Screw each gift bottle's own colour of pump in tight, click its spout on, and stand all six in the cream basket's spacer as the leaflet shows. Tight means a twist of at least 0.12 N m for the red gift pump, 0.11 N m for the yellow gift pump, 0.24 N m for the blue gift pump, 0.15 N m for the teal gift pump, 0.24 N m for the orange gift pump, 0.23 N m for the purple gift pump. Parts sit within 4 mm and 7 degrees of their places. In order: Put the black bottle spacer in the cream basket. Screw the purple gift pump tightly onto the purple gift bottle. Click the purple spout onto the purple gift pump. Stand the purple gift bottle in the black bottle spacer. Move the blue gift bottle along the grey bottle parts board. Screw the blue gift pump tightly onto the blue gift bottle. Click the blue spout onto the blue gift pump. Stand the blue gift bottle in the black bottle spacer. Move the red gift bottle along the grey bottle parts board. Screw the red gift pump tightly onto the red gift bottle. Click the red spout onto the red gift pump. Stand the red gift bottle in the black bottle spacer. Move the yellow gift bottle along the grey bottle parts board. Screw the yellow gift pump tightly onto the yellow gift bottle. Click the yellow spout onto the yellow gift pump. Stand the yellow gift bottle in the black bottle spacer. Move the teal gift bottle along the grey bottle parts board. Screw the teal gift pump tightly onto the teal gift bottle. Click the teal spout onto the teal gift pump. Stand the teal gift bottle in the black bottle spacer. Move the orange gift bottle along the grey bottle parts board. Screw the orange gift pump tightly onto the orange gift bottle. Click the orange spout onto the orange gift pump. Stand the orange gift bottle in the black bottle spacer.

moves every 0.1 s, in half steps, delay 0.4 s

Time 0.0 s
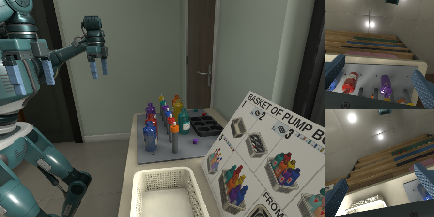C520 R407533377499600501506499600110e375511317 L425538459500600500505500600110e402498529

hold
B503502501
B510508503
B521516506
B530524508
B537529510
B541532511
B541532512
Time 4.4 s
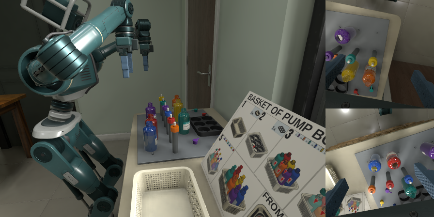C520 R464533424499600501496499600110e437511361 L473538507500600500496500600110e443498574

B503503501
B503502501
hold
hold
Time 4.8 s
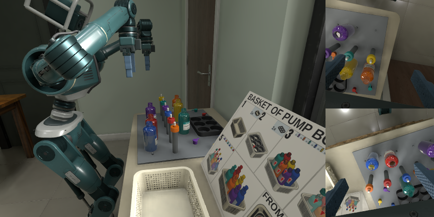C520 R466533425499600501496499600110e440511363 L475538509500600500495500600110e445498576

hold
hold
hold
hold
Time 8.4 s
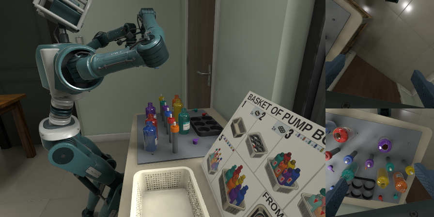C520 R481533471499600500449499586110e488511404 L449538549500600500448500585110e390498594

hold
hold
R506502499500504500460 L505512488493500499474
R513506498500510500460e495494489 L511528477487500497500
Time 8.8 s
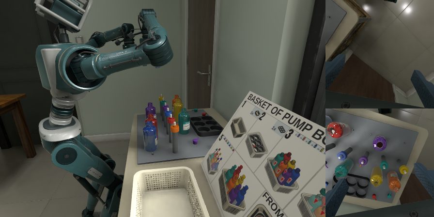C520 R481533477499600500444499583110e492511410 L445538552500600500443500582110e384498594

R520510495500518500460e491488482 L517546463480500496500
R523510493500522500460e489488478 L521556452473498495500
R530512494500526500460e490488480 L521560443469496495500
R533514495500526500460e491490482 L519558439466496494500
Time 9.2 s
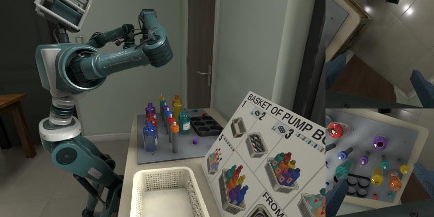C520 R482533476499600500446499584104e492511410 L446540551501600497443503582102e385498594

R534514492500528500463e491490482 L517554436466494494500
R533514490500528500500 L515552435466492494500
R533512490500526500500 L511548437465492497500
R532514493500526500500 L509546437465492497500
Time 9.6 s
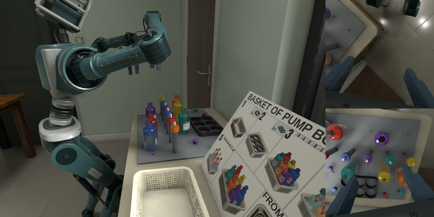C520 R488536475499600500461500592068e490509406 L450552540504597477442521579084e387506596

R532514493501528497500 L508540438465490497500
R532514493501528497500 L506536439468488498500
R532514493500528500500 L505530442468488498500
R532514493500528500500 L506528444466488499500
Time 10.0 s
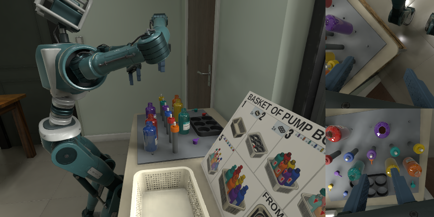C520 R495539473499600500480499598036e489509403 L453563526508588454439541568084e389518597

R534514492500526500500 L508524447467486501500e496546497
R533512490500526500500 L507520450469486500500
R533514490500528500500 L507518450470484502500
R530516494500526500500 L506516453470484502500
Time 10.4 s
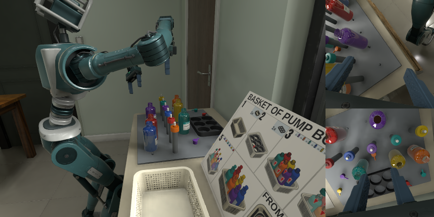C520 R502542471499600501501499600036e489510401 L454570513514574435435556551084e389529598

R530516494500526500500 L507514454470484502500
R532514493499528498500 L507514456470482503500
R534514492499528498500 L508512458470482503500
R534514492500528500500 L510510462470482503500
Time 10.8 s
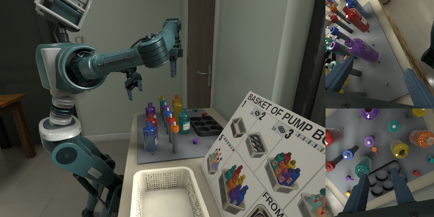C520 R509545469499600501521499598036e489512401 L456575503521558421429565529084e389540597

R532514493500526500500 L510510466471480505500
R532512493500526500500e499496503 L508510471472480507500
R534512492502528499500 L506508475472480507500
R534510492502528499500 L506506477474480506500
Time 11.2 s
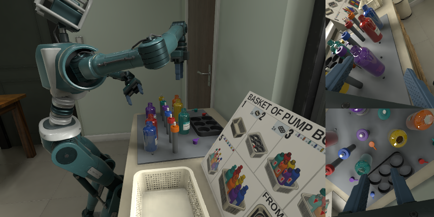C520 R516548468500600500540500591036e489513401 L457577493530540414426567505084e388550594

R531512491500528500500 L507506479474478506500
R532512493499526498500 L508510480473478509500
R532514493499526498500 L508508485473478509500
R530514494500528500500 L509508487475478508500e503516487
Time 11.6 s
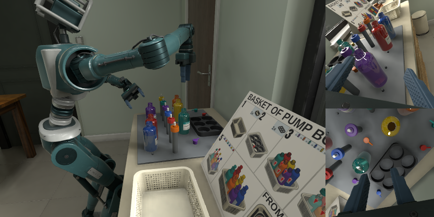C520 R523550466500600501558499581036e489513401 L459579487542524412424561480084e386560591

R532516493500528500500 L510510488478478509500e506512486
R532516493500526500500 L507512492478478511500
R532514493500526500500 L506514495477476511500
R531514491500528500500 L505514497477476511500
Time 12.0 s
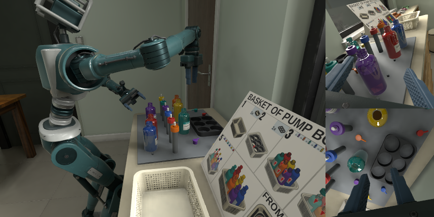C520 R530553464500600501573499568036e490514402 L460581483555510417425550457084e385566588

R531518491499528498500 L504514500478476511500
R532528493499528498500 L503518501479476512500
R530540494500526500500 L501520502479474512500
R529550495500526500500 L501520502479474512500e488532475
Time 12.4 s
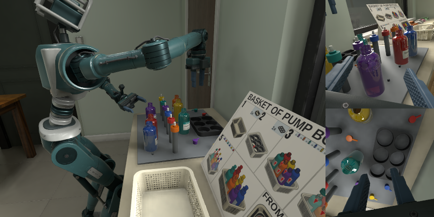C520 R536556463500600501584500554036e491514404 L462583482566502425430538439084e385570585

R529552495500526500500 L499520503482476513500
R529548495502524499500 L498520505484480512500
R524542495501520497500 L495518504486482512500
R518534496499516498500 L495516504489484510500
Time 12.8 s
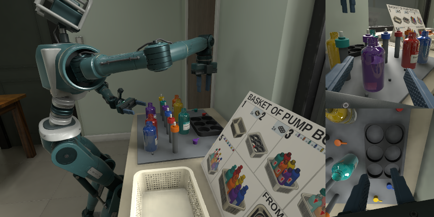C520 R544563461500600501594500533036e492516407 L462587482580498440442519421084e382578580

R513526498500512500500 L497512504492488506500
R508518498500510500500 L498508505493492504500
R504508498 L499504503496496502500
R502502499
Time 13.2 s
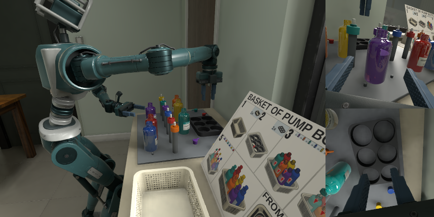C520 R549573460501600501598499517036e493520409 L462592483588499453453504412084e379583575

hold
hold
R498510501
R496524500
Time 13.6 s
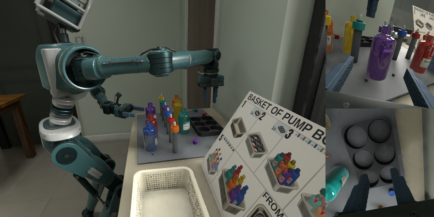C520 R550576459501600501599499512036e494521410 L461593483591500458458499409084e377586572

R493538499
R491546500
R489550501
R488554499
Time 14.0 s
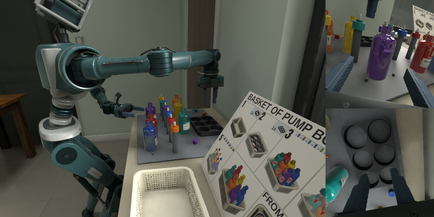C520 R550577460501600501599499512036e494521410 L461593483591500458458500409084e377586572

R488558499
R490560498
R496556500
R498552501
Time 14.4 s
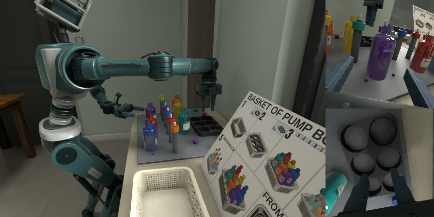C520 R548588460501600500599499512036e493525409 L461593483591500458458500409084e377586572

R499544503
R498536501
R500526500
R500520500
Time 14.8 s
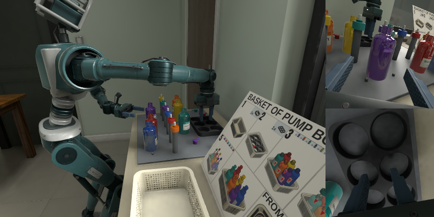C520 R547600459501600500599499512036e493529409 L461593483591500458458500409084e377586572

hold
hold
hold
R500500500
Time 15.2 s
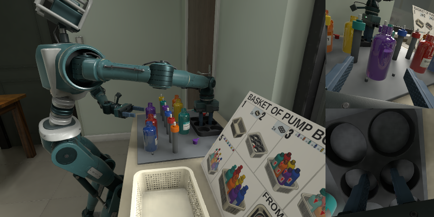C520 R547607460501600501599499512036e493532410 L461593483591500458458500409084e377586572

R500500500500500500464
hold
hold
hold
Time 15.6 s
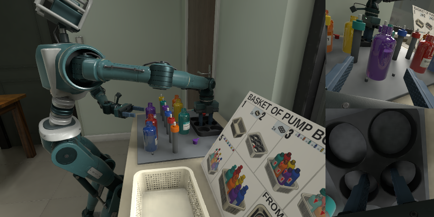C520 R546608460501600501599499512036e493533410 L461593483591500458458500409084e377586572

hold
hold
hold
hold
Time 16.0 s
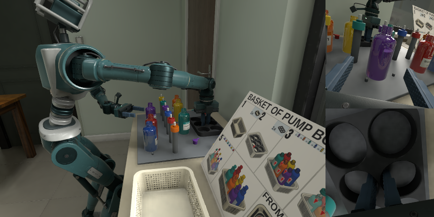C520 R546608460501600501599499512013e493533410 L461593483591500458458500409084e377586572

R500484500
R500464500
R500440500
R498424501
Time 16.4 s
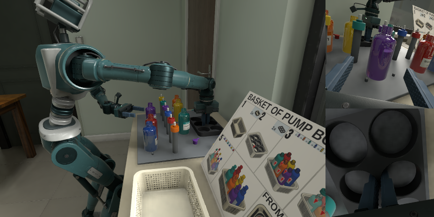C520 R546608460501600501599499512006e493533410 L461593483591500458458500409084e377586572

R500412500
R500406500
R499402498
R495404494
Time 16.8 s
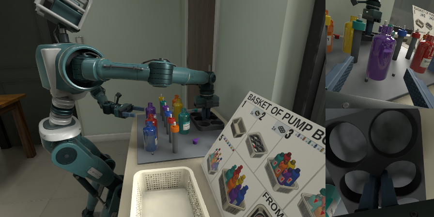C520 R546599460501600501599499512006e493530409 L461593483591500458458500409084e377586572

R484422472
R473444449
R460468428
R454484420
